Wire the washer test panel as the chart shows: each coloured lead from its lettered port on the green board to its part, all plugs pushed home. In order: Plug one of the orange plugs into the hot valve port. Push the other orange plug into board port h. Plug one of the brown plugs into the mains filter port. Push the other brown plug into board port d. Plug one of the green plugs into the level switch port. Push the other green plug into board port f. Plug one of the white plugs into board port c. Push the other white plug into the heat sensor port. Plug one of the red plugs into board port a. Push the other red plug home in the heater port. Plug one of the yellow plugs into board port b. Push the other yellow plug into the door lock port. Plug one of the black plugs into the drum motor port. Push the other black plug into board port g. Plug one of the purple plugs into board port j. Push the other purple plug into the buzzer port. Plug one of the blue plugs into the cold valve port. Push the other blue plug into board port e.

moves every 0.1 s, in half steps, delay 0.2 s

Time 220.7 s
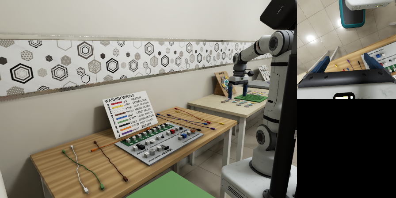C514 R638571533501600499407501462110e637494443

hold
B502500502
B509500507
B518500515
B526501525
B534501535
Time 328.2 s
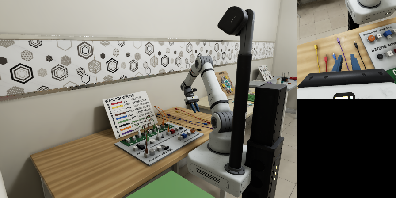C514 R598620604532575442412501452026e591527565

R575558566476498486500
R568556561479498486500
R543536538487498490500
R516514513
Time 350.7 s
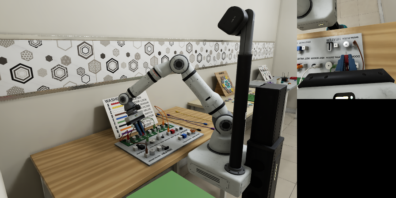C514 R490611503536589471426508433012e547511503

R512424499521518524500
R512426499526520520500
R516430500529520520500
R524438499529520518500
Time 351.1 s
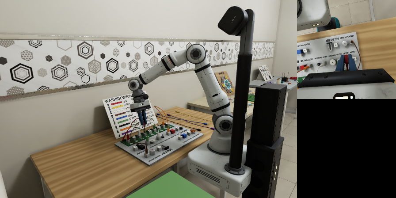C514 R492596503515597480417501444012e567500498

R532450498531520516500
R538474500532520515500
R545500502532518515500
R542530502534516514500
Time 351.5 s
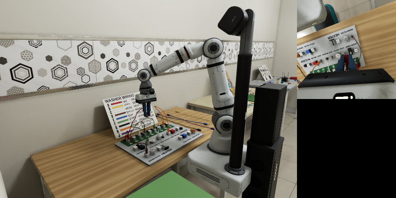C514 R500586503499600504409501458012e585495493

R534552501537514514500
R527570502537512514500
R522576503536512513500
R520578502536512513500
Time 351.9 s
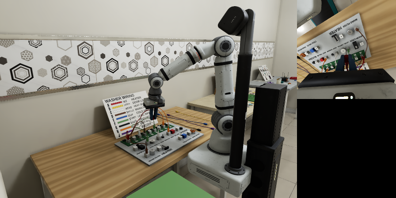C514 R506596503492596527406501467012e592494491

R517580499537512511500
R519582498537512511500
R517582499536510510500
R513580500530508509500
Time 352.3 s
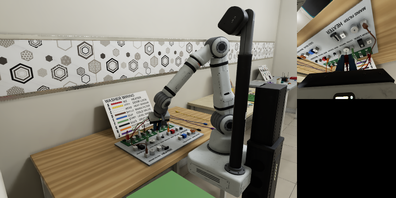C514 R510615503487583555403501476012e580496487

R510574500523508507500
R506554501
R503530500
R503512500
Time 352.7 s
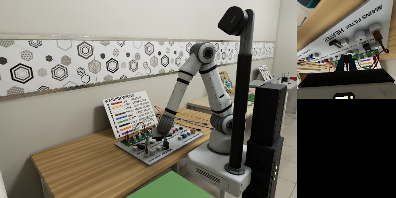C514 R512628503487574566402501480012e562503478

hold
hold
hold
R500506503
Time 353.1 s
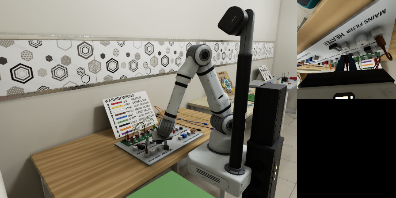C514 R512630503487574566402501480012e561503478

R500512503
R501512502
R500510500
R500508500
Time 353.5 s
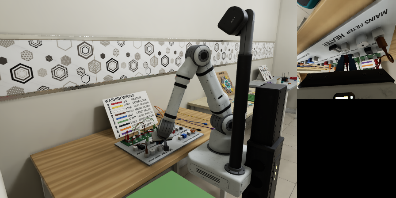C514 R512632504487574566402501480012e559504478

R500508500
R501510502
R501514502
hold
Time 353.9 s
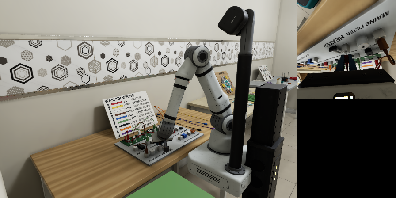C514 R512633503487574566402500480012e558505477

R499510506
hold
hold
R499504506
R500508503
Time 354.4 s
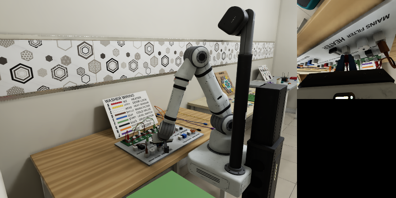C514 R512634503487574565402500480012e557505477

R500510503
R500510503500500500515
R500508503500500500508
hold
hold
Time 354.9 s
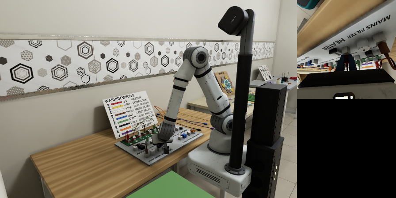C514 R512635503487574566402500480016e555506476

hold
R498496501
R498490501500500500480
R498490501
hold
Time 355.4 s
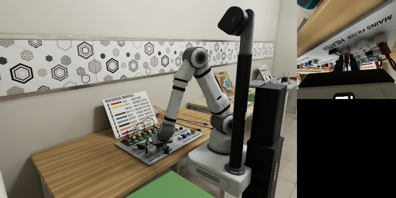C514 R512635504487574566402500480013e556506477

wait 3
R500500500
R500504500
R500506500
R500510500
